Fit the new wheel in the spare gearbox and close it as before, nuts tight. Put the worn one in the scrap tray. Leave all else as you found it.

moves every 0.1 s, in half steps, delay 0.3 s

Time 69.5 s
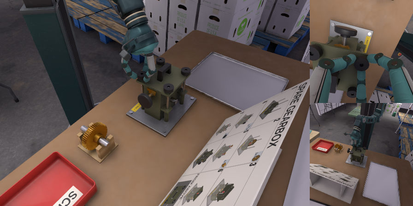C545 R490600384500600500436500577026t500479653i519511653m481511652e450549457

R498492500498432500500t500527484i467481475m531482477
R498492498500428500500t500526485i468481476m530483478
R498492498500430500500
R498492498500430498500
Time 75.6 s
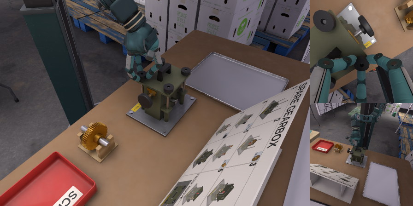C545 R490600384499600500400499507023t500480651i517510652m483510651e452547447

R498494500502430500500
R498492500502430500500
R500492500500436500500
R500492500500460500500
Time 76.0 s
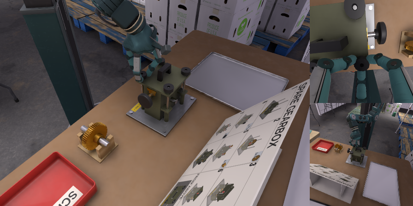C545 R490600384500600499411500455023t500480651i518510652m483510651e455544439

hold
hold
Rt500525486i466480474m532483477
Rt500509496i487492493m512494494
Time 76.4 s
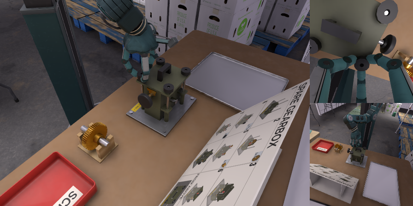C545 R490600384500600500434500425023t500480651i517510652m483510651e457542434

Rt500499500i500500501m500500501
Rt500499500i501500500m499500500
Rt500499499i501501499m499500499
Rt500499500i501501499m499500499
Rt500497499i503502499m498501499
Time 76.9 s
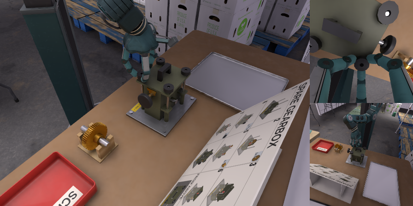C545 R490600384500600500434500425027t500478652i519511653m481511653e457542434

Rm498501499
Ri502501500
Rt500499500i502501500m498501500
R498500502500502500500t500499501m498501501
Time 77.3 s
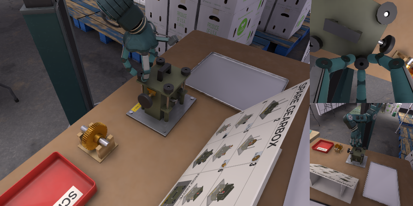C545 R490599384500600500434500425032t500476651i521512652m479512652e457542434

R500498500500516500500t500498501m498501501
R500496500500534500500t500498501
R500496500500560500500t500499501
R500498500500584500500
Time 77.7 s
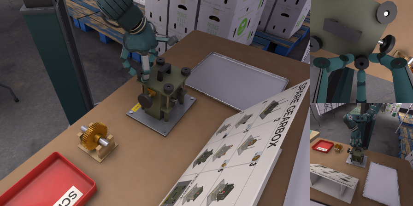C545 R490599384500600500430500429036t500474651i523513652m477513652e457542435

R498500502500594500500
R498500502500594500500
R500500500500596500500
R502500500498596500500
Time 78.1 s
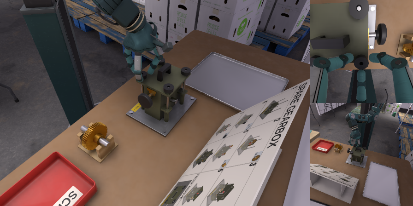C545 R490599384500600500402500479038t500472652i523514652m477513652e453546443

R502500502498596500500
R500502502498590500500
R500506500498570500500
R500510500498546500500
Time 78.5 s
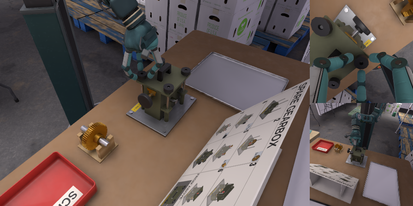C545 R490599384500600501413500550038t500473652i523514652m477514652e451548454

R500510502500522500500
hold
R500500500
hold
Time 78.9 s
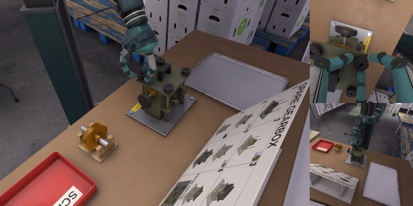C545 R490600384500600500438500578038t500473652i523514652m477514652e450549458

Rt500503500i499499500m502499500
Rt500505500i497498500m503498500
Rt500505500
Rt500505500i497498500m504498500
Rt500500499i497498501
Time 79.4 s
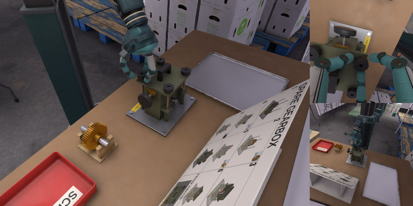C545 R490600384500600500438500578034t500475652i523513652m478513652e450549458

Rt500499500i497498501m504498501
R500500502500498500500i496498500m499500500
R500496502500484500500t500510497i490494495m510494495
R500494500500468500500t500525488i472484481m528484481
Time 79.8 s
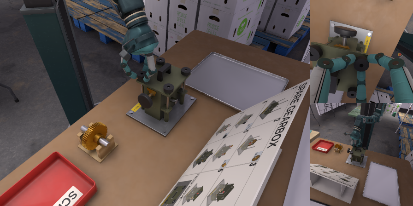C545 R490600384500600500438500578029t500476652i519511653m481511653e450549458

R500496500500452500500t500531482i466480473m534481474
R500496500500438500500t500532481i464479471m535480472
R498494500500432500500t500533479i463478468m537479469
R498494500500430500500t500535477i460477463m539478465
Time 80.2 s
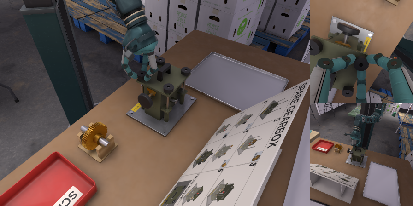C545 R490600384500600500422500562024t500479652i517510652m483510651e450548456

R500494500500430500500i460477464m539478466
R500494500500430500500
R500494500502430498500t500534478
R500494500502430500500
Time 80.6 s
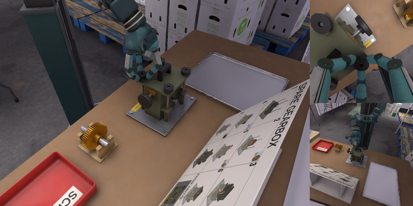C545 R490600384499600500401499514023t500479652i518510652m484510651e452547450

R500494500500430500500
R500494498500430500500
R500494498500430500500
R500494498500436500500m538479467
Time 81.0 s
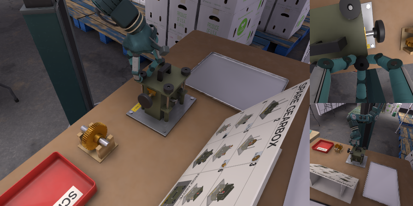C545 R490600385500600500408500461023t500480651i518510652m484509651e454545441

R500494500500460500500
hold
hold
Rt500526485i467481476m531483478
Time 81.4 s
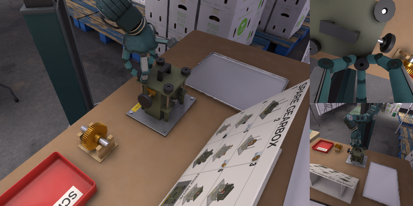C545 R490600384500600500433500426023t500480651i518510652m484509651e457542434

Rt500509496i487493494m512494494
Rt500499500i500500501m500500501
Rt500499500i501500500m499500500
Rt500499499i501501499m499501499
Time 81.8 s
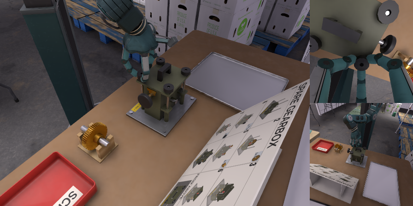C545 R490600384500600500434500425024t500479652i518510652m483510651e457542434

Rt500499500i501501499m499500499
R500500500t500497500i503502499m498501499
Rt500497500
Rt500498500i502501500m498501499
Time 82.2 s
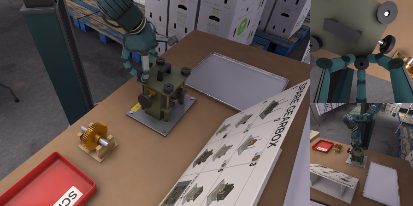C545 R490599384500600500434500425029t500477652i520512652m481511652e457542434

Ri501501500m498501500
R500500502500502500500t500499500i501501500m498501501
R500498500500516500500m498501501
R500496500500534500500m498501501
R500496500500560500500t500499501
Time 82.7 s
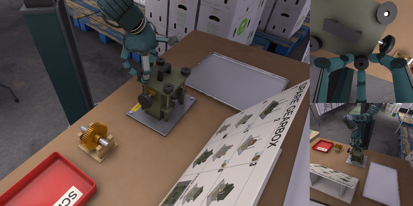C545 R490599384500600500434500425035t500474652i523513652m479512651e457542434

R500498500500584500500
R498500502500594500500
R498500502500596500500
R500500502498596500500
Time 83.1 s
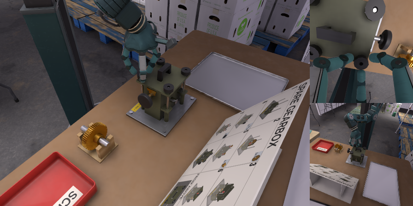C545 R490599384500600500412500453038t500473652i524514652m477513652e454545440

R500500502498594500500
R500500502498594500500
R500500500500592500500
R502506500498570498500
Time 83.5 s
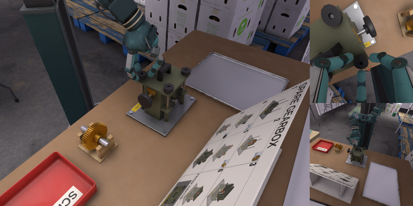C545 R490599384500600501403499524038t500472653i524514652m477514652e451548452

R502510500498544500500
R500510502500522500500
hold
hold
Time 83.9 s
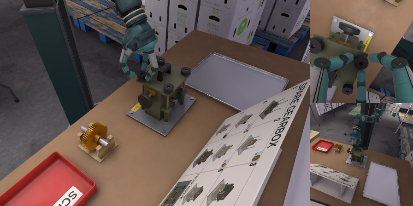C545 R490600384500600500433500574038t500472653i524514652m477514652e450549457

hold
Rt500506499i496498500m504498500
Ri492496500
Rt500505500i497498500m504498500
Rt500499500i496498500m504498500
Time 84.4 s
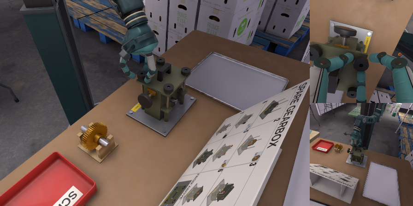C545 R490600384500600500438500578038t500472653i524514652m477514652e450549458

Ri501501500m504498500
Rt500507498i492495497m507496497
Rt500519492i479488488m520488488
Rt500522490i474485484m524486484
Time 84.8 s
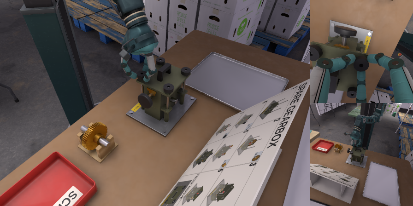C545 R490600384500600500438500578029t500476652i520511653m481511653e450549458

R500496500500492500500t500524487i471483480m528484480
R500492502500478500500t500526485i468482477m531482477
R500490502500460500500t500529483i465480473m534480473
R500492502500442500500t500532480i462479468m537479468
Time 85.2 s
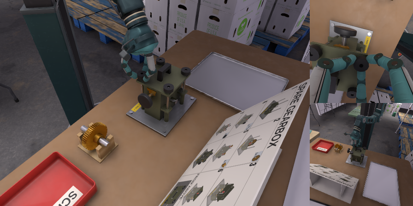C545 R490601384500600500436500577024t500479652i518510652m483510652e450549458

R500492502500432500500t500534477i460477463m540477463
R500490502500430500500t500535476i459477462m541476461
R500490502500430500500i459477462
R500490502500430498500
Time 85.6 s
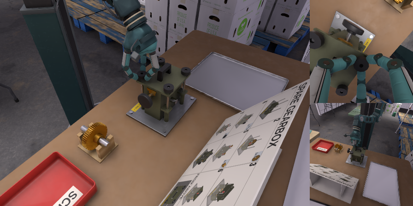C545 R490601384500600500411500545023t500480651i517510651m483510651e451548454

R500490502502430498500i458477461
R500490502500430500500
R500490502500430500500
R500490502500430500500
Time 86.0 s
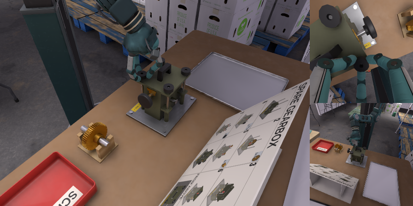C545 R490600384500600500400500493023t500480651i517510651m483510651e452546446

R498490502500432500500
R498490502500432500500
R498490502502446500500i458477461m542476460
R498490502502474500500i458478461m542476460
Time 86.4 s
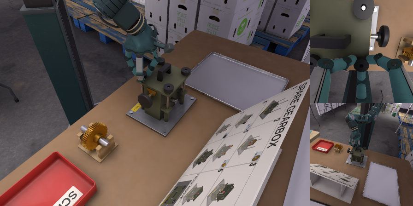C545 R490600384500600500418500443023t500480651i517510651m483510651e455544438

Ri458478461
Ri458478461
Ri458478461
Rt500519490i475487484m525486484
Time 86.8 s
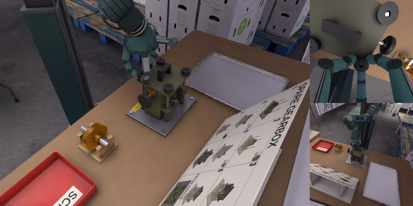C545 R490600384500600500434500425023t500480651i517510651m483510651e457542434

Rt500499500i499500500m501500500
Ri501500500m499500500
Rt500499500i501500500m499501500
R498498502t500499499i501500499m499500499
Rt500498499i501501499m499501499
Rt500497499i502501499m498501499
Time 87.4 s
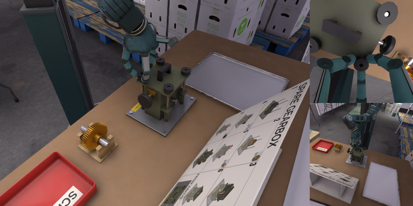C545 R490599384500600500434500425028t500478652i519511652m480511653e457542434

Rt500498500m498501500
Ri502501500m498501500
Rt500499501i502501501m498501501
R500498502500508500500t500498502i502501501m498501501
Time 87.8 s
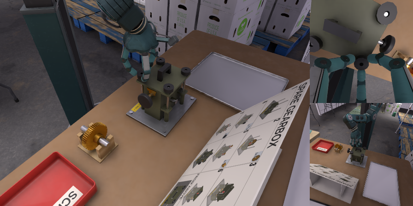C545 R490599384500600500434500425032t500475651i521512651m479512651e457542434

R500496502500522500500
R500496500500546500500
R498498500500574500500i501501500
R498498500498592500500
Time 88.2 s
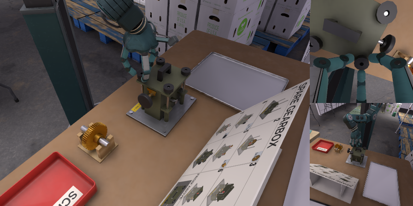C545 R490599384500600500430500428036t500473652i523513652m477513652e456542435

R500498500498596500500
R500500502500594500500
R500500502500594500500
R500500500498596500500t500499500
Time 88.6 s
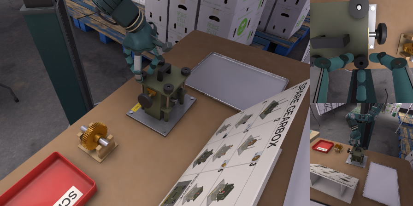C545 R490599384499600500402500479038t500473653i524514652m477513652e453546445

R502500500498596500500
R502504502498582500500
R502510502498556500500
R502510500500532500500
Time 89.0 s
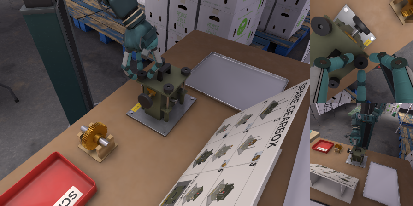C545 R490599384500600501413499549038t500472653i524514652m477513652e451548455

R500506500500514500500
hold
hold
hold
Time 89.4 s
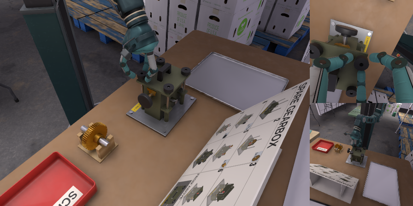C545 R490600384500600500438500578039t500472653i524514652m477513652e451549457

Rt500506500i496498500m504498500
hold
Rt500506500i496498500m504497500
Rt500506500i496498500m504497500
Rt500502500i496498500m504498500
